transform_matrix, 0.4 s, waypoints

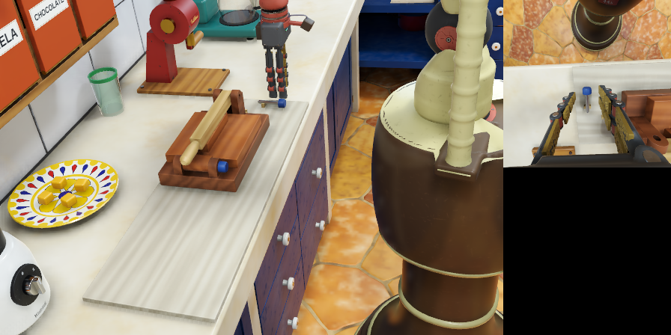R 463 -23 79, 1 0 -100, -20 98 0, 50. Camera -206 1177 800, 45 -68 -58, -87 -48 -11
matrix: -0.979 -0.204 0.008 0.463 -0.204 0.979 0.002 -0.023 -0.008 0.000 -1.000 0.079; gripper: 0.050

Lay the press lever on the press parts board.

matrix: -0.925 -0.379 0.002 0.466 -0.379 0.925 0.000 -0.010 -0.002 -0.001 -1.000 0.122
